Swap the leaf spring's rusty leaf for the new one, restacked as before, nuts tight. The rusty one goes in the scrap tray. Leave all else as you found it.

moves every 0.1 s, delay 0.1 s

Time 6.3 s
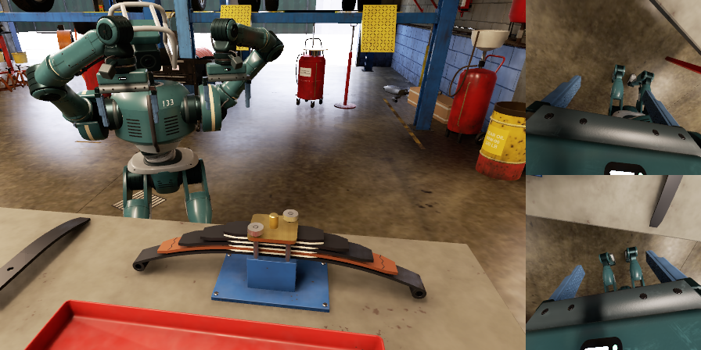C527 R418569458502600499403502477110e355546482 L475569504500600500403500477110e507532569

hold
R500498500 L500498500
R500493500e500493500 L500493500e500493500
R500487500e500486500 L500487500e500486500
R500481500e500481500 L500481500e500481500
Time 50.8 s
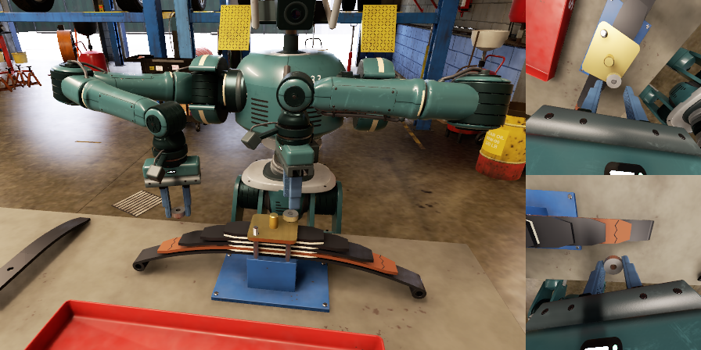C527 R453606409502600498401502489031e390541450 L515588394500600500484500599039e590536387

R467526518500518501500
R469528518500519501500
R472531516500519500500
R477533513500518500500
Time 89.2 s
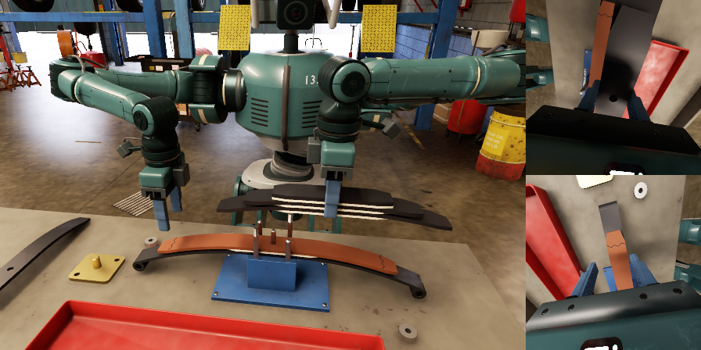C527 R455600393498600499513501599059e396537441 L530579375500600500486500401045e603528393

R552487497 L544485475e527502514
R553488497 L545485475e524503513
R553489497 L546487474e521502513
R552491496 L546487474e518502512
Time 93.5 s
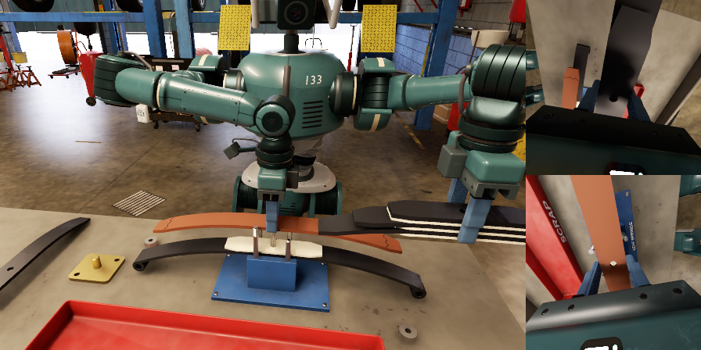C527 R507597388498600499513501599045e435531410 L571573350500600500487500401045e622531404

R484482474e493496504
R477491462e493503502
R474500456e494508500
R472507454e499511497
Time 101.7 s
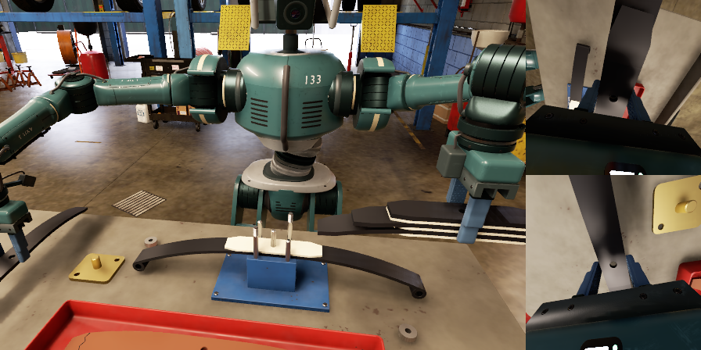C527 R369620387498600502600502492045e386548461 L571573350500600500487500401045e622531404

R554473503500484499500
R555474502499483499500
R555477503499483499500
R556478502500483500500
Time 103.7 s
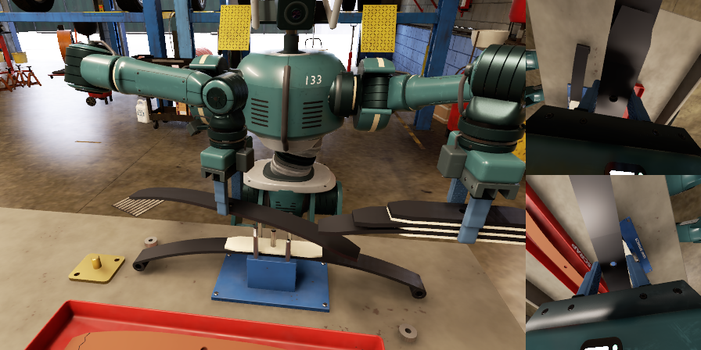C527 R486589388497600500541501591045e419527419 L571573350500600500487500401045e622531404

R540506501499488499500e534502483
R524508501499492499500
R509505501500496499500
hold
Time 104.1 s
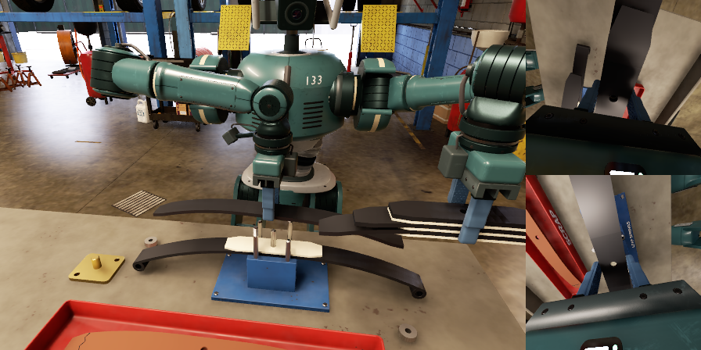C527 R507592389498600499520501598045e434528411 L572573350500600500487500401045e622531404

hold
hold
hold
R499501501499500500500
R499507501
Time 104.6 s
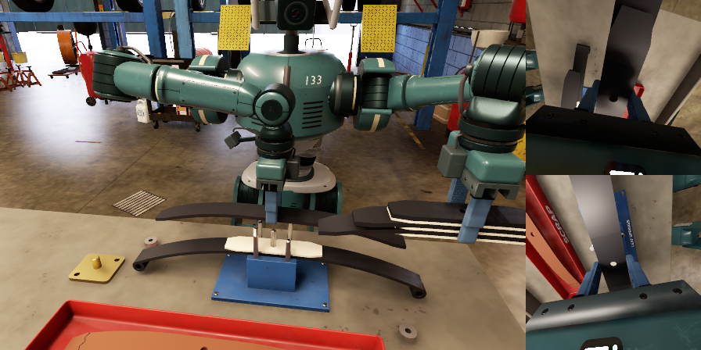C527 R507593388498600500520501598045e434529410 L571573350500600500487500401045e622531404

R499511502500498500500
R499510502500496500500
R499510502500496500500
R500509502500497500500
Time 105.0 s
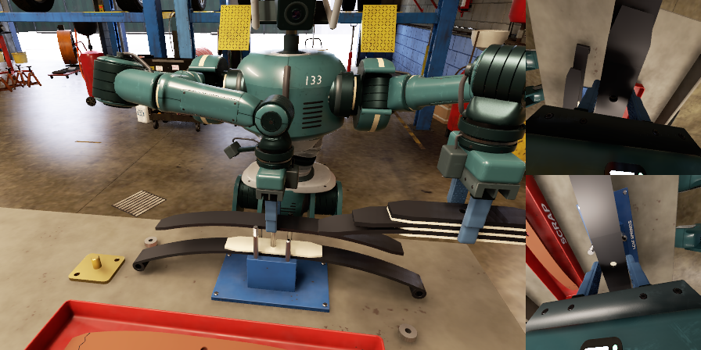C527 R507599388498600499516501599045e434532409 L571573350500600500487500401045e622531404

R500510502
R500510501499499500500
R499512502
R499512502
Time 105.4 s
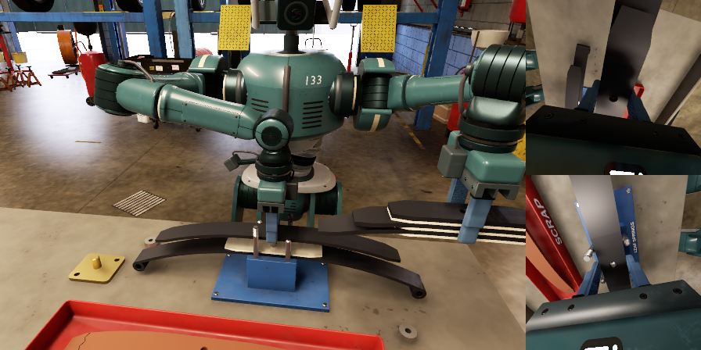C527 R507605388498600499514501599045e435535408 L571573350500600500487500401045e622531404

R499512502
R499510501
R499504502
hold
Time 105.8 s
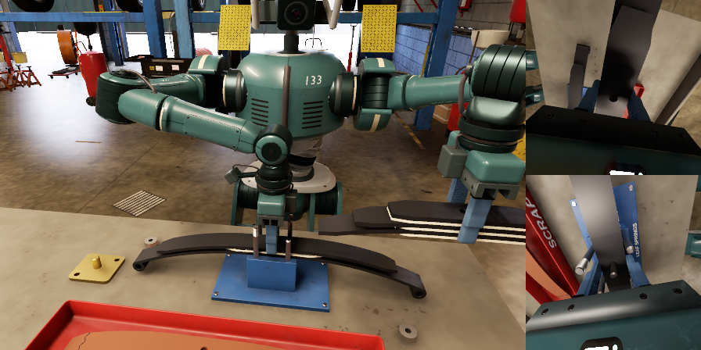C527 R507611388499600499513501599045e435539408 L571573350500600500487500401045e622531404

hold
R499502502500500500514
R499501502
hold
R500497501
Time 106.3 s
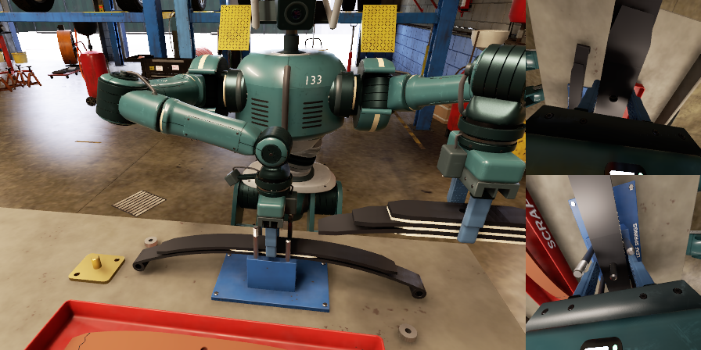C527 R507612388498600499513502599053e435539408 L571573350500600500487500401045e622531404

R500490501
R500481501
R500474502
R499471502
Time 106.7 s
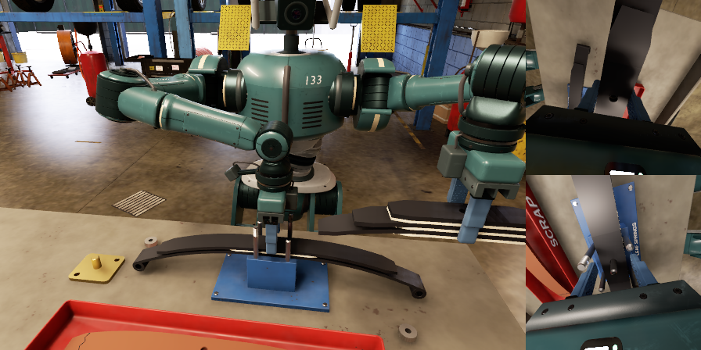C527 R507608388499600499513502599059e435537408 L572573350500600500487500401045e622531404

R499470501e501482504
R497470501500500500477 L498492502
R483475503 L491493506
R467483505 L481495512
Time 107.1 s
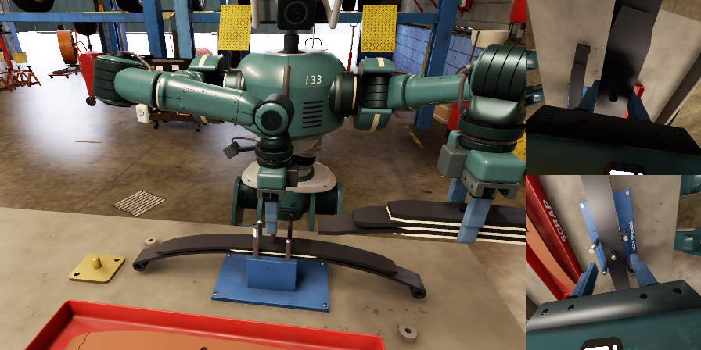C527 R507596388498600499513502599056e434530410 L571573350500600500487500401045e622531404

R453492506 L467498520500501500500
R447500506 L457500525500502500500
R445506506 L453502528500503500500e484495490
R445509506 L453503528e481494489
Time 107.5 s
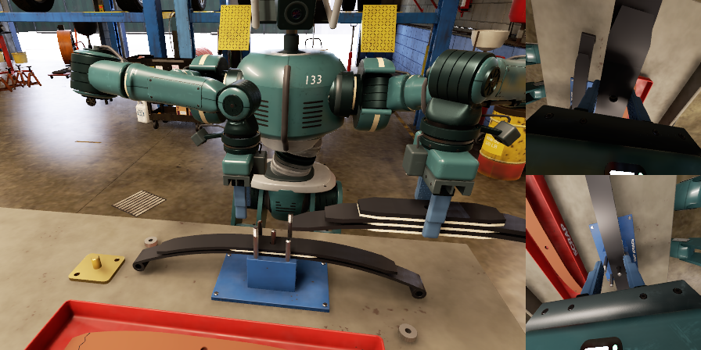C527 R492592390499600498513502599036e418530418 L562575356500600500487500401045e619531401

R445511506 L453503529500502501500e478494488
R446512506 L453503529e475494487
R447513506 L453503528500502500500e470494486
R447515506 L453505528500502500500e467495486
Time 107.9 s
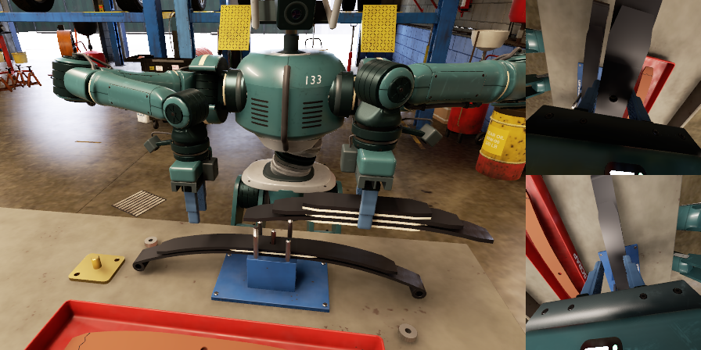C527 R466597392499600499513502599036e401535433 L540580369500600500484500401045e610529396

R446516506 L453506528e465496487
R446516505 L454506528500502501500e464496489
R447517505 L456507527e461498490
R448519505 L459507525500502500500e461499492
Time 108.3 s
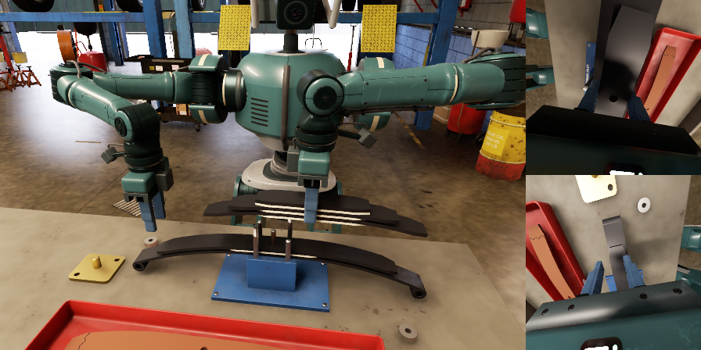C527 R443604395499600499513501599036e391541450 L520585381500600500482500402045e595528390

R448520505 L468507519e468502494
R449521505 L479504513e480501497
R452523505 L491499506e491500499
R456524505 L498495502e498497501
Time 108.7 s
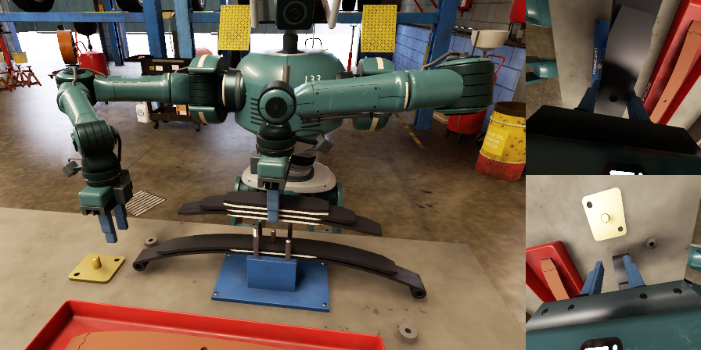C527 R421612397499600499513501599036e386546463 L506591389500600500481500402045e581530388

R468521504 Le501497501
R481516503
R492508502
R498503501
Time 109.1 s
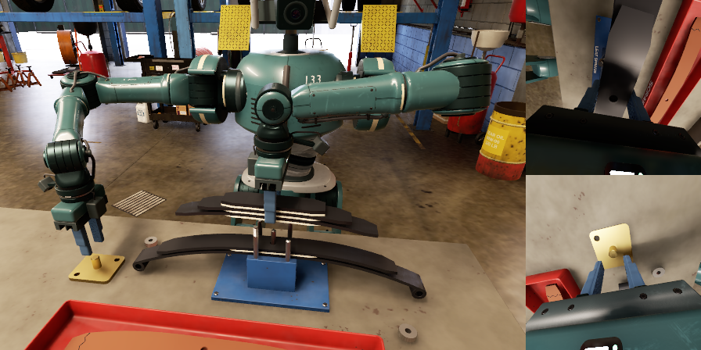C527 R407622398499600499513501599036e385549469 L506592389500600500481500402045e581530387

hold
R500499501
hold
hold
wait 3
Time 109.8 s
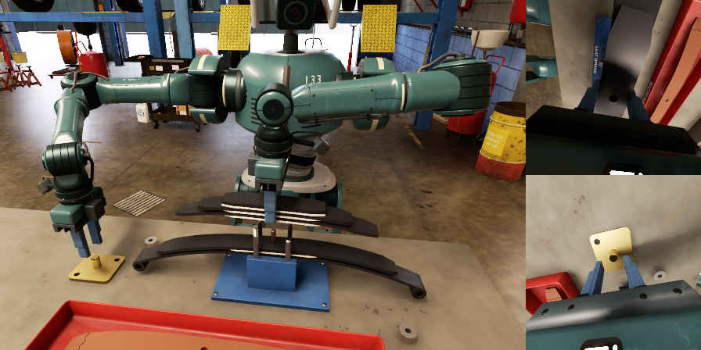C527 R406622398499600499513501599036e385549469 L506592389500600501481501402045e581530387

R502499500 L501493500
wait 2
L500493501
hold
R500501501 L500494501
R500509501 L500498501
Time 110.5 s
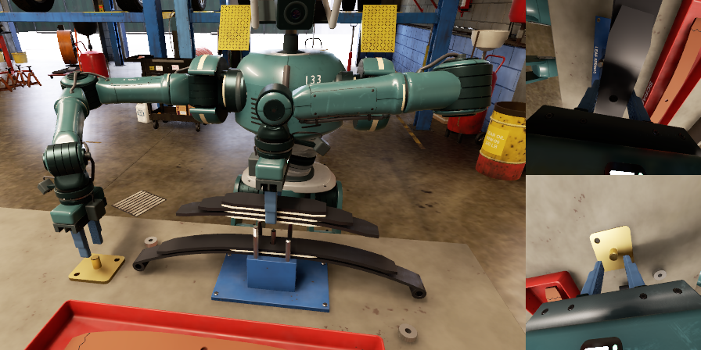C527 R407622398499600499513501599036e385549469 L506592389500600500481500402045e581530387

R500517501 L499503501e499500500
R501520501 L499506501500499500500e498503499
R500520501 L500507501499497500500e499503499
R500519502 L501507502499496500500e499504499
